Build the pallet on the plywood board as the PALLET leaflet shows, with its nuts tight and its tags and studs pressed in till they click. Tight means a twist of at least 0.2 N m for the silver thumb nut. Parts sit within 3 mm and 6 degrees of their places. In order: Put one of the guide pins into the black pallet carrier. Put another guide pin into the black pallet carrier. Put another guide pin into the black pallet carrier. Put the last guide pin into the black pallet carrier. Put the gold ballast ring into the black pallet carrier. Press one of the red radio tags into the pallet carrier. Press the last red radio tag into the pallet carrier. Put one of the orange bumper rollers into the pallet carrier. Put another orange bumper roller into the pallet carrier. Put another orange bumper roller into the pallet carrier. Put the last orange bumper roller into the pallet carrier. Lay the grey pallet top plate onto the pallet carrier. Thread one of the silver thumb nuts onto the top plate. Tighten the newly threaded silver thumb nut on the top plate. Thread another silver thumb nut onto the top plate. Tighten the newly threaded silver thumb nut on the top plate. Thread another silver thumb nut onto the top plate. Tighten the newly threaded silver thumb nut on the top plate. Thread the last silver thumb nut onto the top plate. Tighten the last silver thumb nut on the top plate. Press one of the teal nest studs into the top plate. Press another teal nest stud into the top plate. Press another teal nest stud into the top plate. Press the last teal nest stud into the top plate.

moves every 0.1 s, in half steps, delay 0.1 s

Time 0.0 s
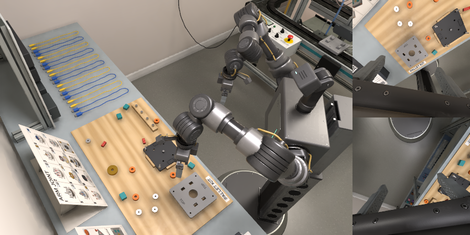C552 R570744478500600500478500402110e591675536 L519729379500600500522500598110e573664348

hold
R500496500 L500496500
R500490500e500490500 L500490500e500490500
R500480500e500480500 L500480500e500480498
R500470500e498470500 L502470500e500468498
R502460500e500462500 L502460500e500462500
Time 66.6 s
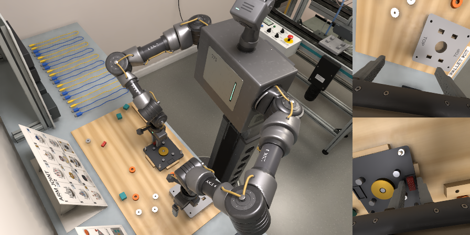C552 R492804447499600500439500579026e450707481 L526777357500600500573500569110e555674315

R500496502
R500480500
R496462499500498500500
R471446498500494500500
R441440498500488500503e474432528
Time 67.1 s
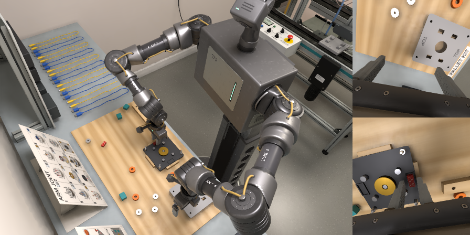C552 R490797447499600500437500578026e449702482 L526777357500600500573500569110e555674315

R413460498500480500500
R394484497500476500500
R386498496500476498500
R384500497500476500500
R386500496500474500500
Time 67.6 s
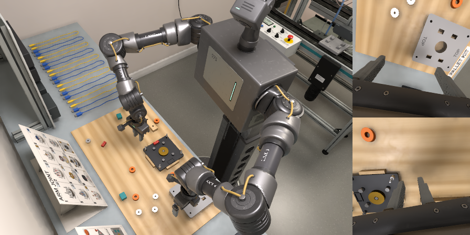C552 R465792446500600500424500564029e443691493 L526776357500600500573500569110e555674315

R386500496500474500500
R384498495500474500503e496478503
R386500496500476502500
R391506498500476502500
R400514496500478502500
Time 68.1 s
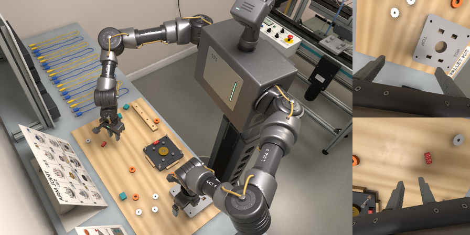C552 R436793445500600500411500546032e443687494 L526776357500600500573500569110e555674315

R431528498500484500500
R465536499
R492528501498498502500
hold
hold
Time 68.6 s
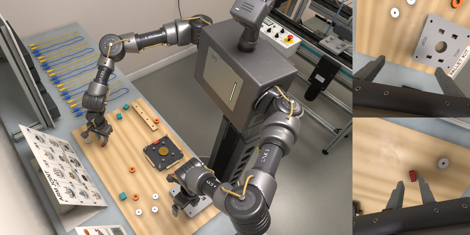C552 R426799444500600500408500539032e444692490 L526777357500600500573500569110e555674315

R500498500500500500500
hold
hold
R498512502
R499522504500502500500
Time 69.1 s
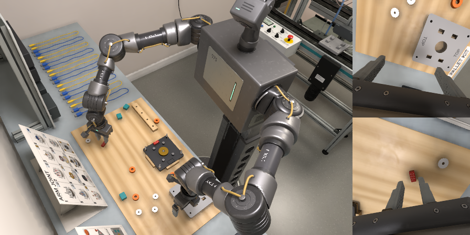C552 R426798444500600500408500539032e444692490 L526777357500600500573500569110e555674315

R499534506
R499540504500502500500
R498540502
R500530500
R500516498
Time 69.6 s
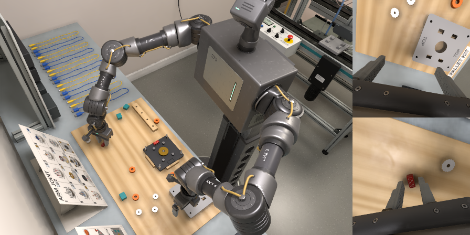C552 R426808445500600500409500541032e446699488 L526777357500600500573500569110e555674315

hold
hold
R500498502500500500468
hold
R500500500
hold
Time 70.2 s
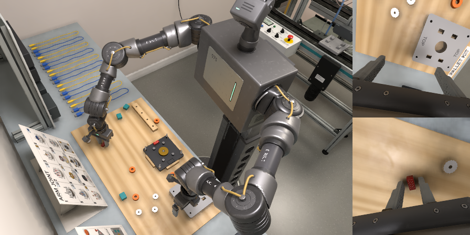C552 R426809445500600500409500541023e446699488 L526777357500600500573500569110e555674315

hold
hold
hold
hold
R500480500
R502456500
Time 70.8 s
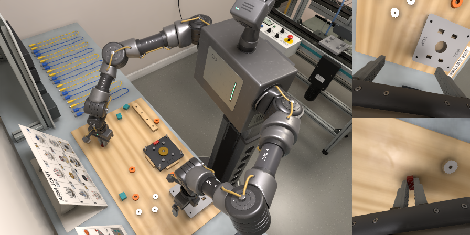C552 R426808445500600500409500541013e446699488 L526777357500600500573500569110e555674315

R514426496500502500500
R533414491502506500500
R564432483502510500500
R593462474500514500500e497474496
R611486470500518498500
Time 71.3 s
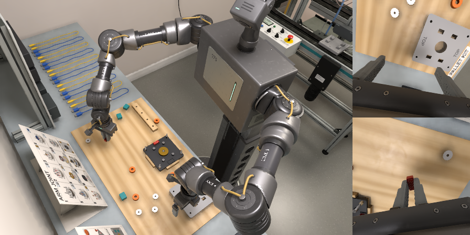C552 R437792442499600500411499547013e443687492 L526776357500600500573500569110e555674315

R615494469500520498500
R615500469502518498500
R615502469500518500500
R615502469500518500500
R613500469500518500500
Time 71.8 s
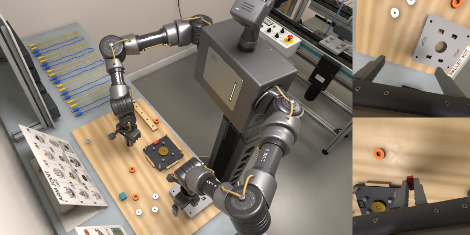C552 R467791434499600500420499561013e446691482 L526776357500600500573500569110e555674315

R613500468500518500500
R615500469500520500500
R615500469500520500500
R615500469502518498500e550506412
R613504469502518498500e557494405
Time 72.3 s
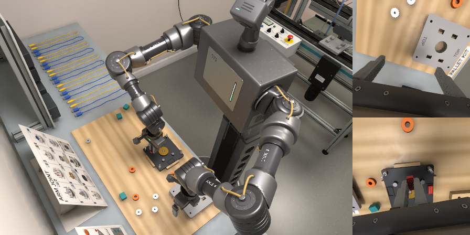C552 R493791427499600500430500572013e453696468 L526777357500600500573500569110e555674315

R605512471500518500500
R574534479500512500500
R541552490500506500500
R512544498
R500524502
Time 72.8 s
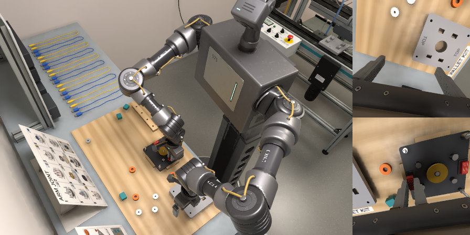C552 R512799422500600501438499579013e467703451 L526777357500600500573500569110e555674315

hold
hold
hold
hold
R500500500
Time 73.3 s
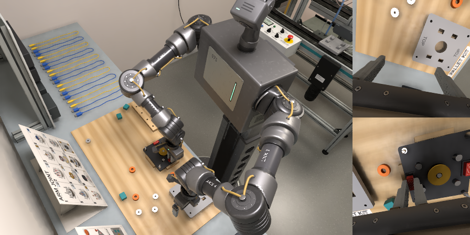C552 R512800422500600500438499579013e467704452 L526777357500600500573500569110e555674315

R500502500
R502504500500502500500
R502506500
R502510500
R500512500
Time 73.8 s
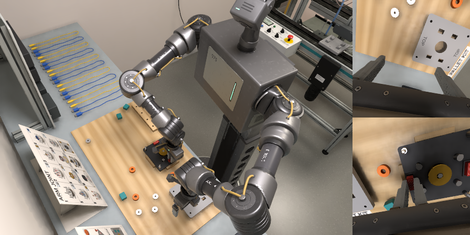C552 R512801422500600500439499579013e467705452 L526777357500600500573500569110e555674315

R500512500
R500512500
R500512500
hold
R500514502500500500500
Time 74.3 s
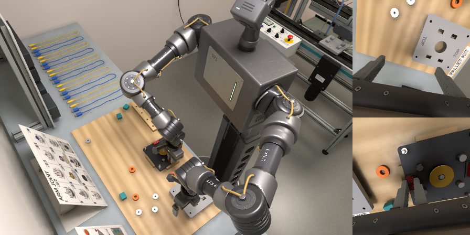C552 R512803422500600500439500579013e467706452 L526776357500600500573500569110e555674315

hold
hold
R500512502
R500506500
R500500500
R500498500
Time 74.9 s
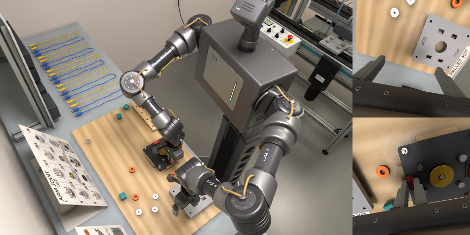C552 R512803422500600500439500579013e467706452 L526777357500600500573500569110e555674315

hold
hold
hold
R498500502
hold
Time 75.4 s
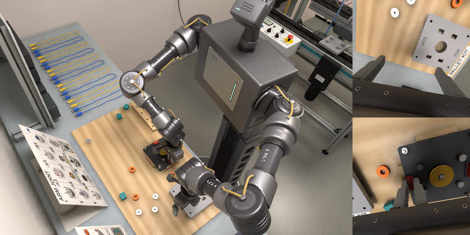C552 R512803422500600500439500579013e467706452 L526776357500600500573500569110e555674315

R498504502
R500508500
R500510500
R500508500
hold
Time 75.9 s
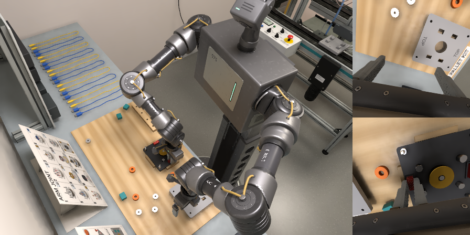C552 R512804422500600500439499579013e467707452 L526776357500600500573500569110e555674315

hold
hold
R500502500498500498514
R500500500498500498513
hold
R500496500500500500500
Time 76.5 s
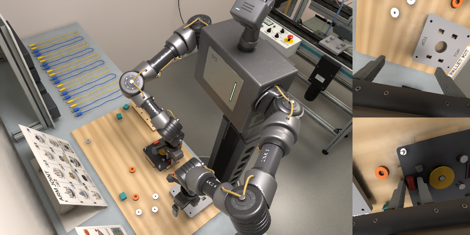C552 R512804422500600500439500579027e467707453 L526777357500600500573500569110e555674315

R500482500
R498464498500500500504
R477448495
R452442491500500500510
R425458483e467448523
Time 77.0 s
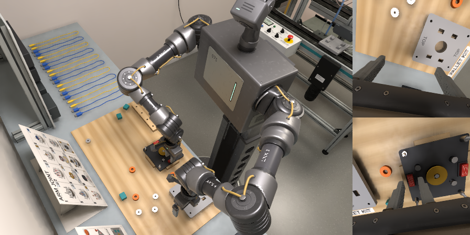C552 R507794421500600499439500579036e463699454 L526776357500600500573500569110e555674315

R406482479500500500505
R398498476
R398500476500500500506
R397500474
R397502474500500500505
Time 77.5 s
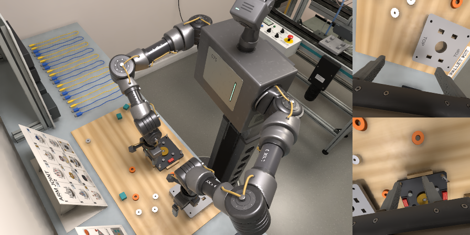C552 R482792415500600500439500579047e457693461 L526776357500600500573500569110e555674315

R404512478
R416524480
R446534488
R479536495
R498524498
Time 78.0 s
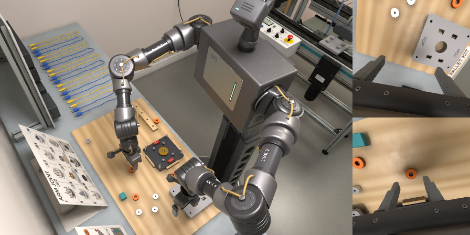C552 R465798411501600500439500579052e457696461 L526777357500600500573500569110e555674315

R502510500
hold
hold
hold
R500510502500500502500
R500522502
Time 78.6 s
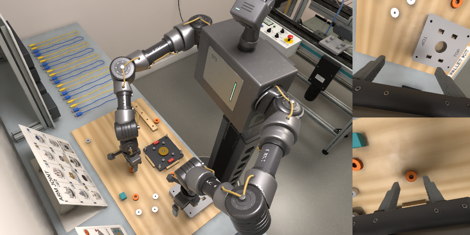C552 R465800410500600500439500579052e457697461 L526777357500600500573500569110e555674315

R502534500
R500540500
R500538500
R500530500
R500516500
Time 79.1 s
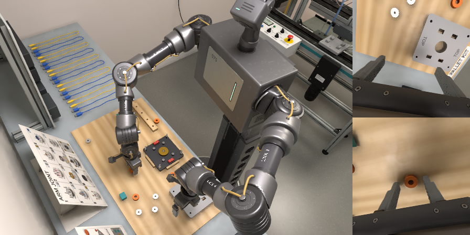C552 R465808411500600500439500579052e460703460 L526777357500600500573500569110e555674315

hold
hold
R502500502500500500460
R500500500500500500460
R500500500500500500460
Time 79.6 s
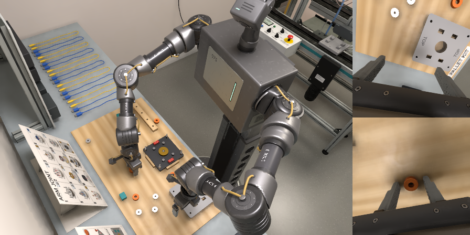C552 R465810411500600500439500579052e460704460 L526777357500600500573500569110e555674315

hold
R500500500500500500462
hold
hold
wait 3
R502480502e494480499
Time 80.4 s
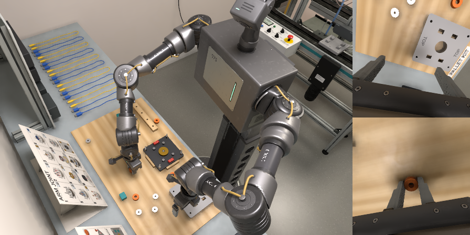C552 R465810410500600500439500579029e461704459 L526777357500600500573500569110e555674315

R502458502
R503428508
R511414521
R527424549
R543452575
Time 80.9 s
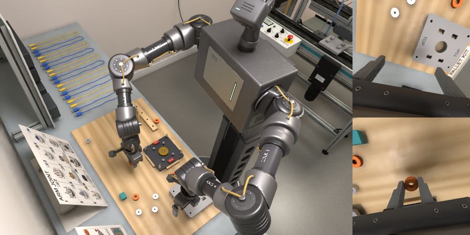C552 R467795413499600500439500579029e456694462 L526777357500600500573500569110e555674315

R552476594
R552494595
R544512581e482512545
R533522558e492516527
R518522530e496514515
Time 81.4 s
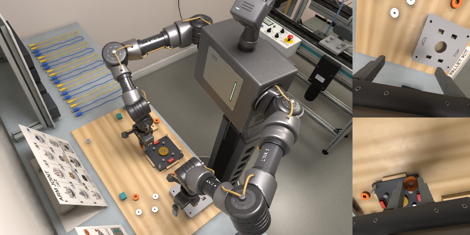C552 R479793435499600500439500579029e448692477 L526776357500600500573500569110e555674315

R507516509
hold
hold
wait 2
R500502500
R498504500
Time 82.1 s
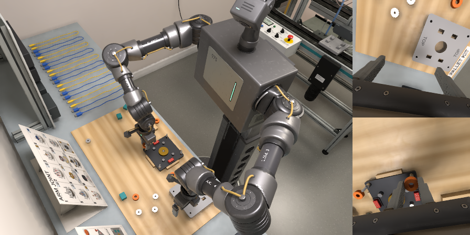C552 R480795436500600500439500579029e448694478 L526776357500600500573500569110e555674315

R500508500
R500510500
R500512502
R500512502
R500512500
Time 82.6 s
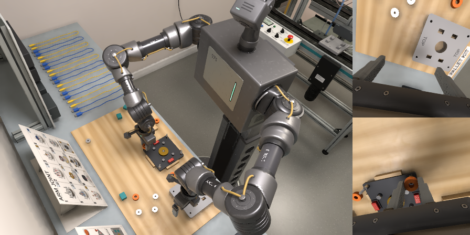C552 R480797437500600500439500579029e449696478 L526777357500600500573500569110e555674315

R500512500
R500512500
R500512500
R500512500
R500512502
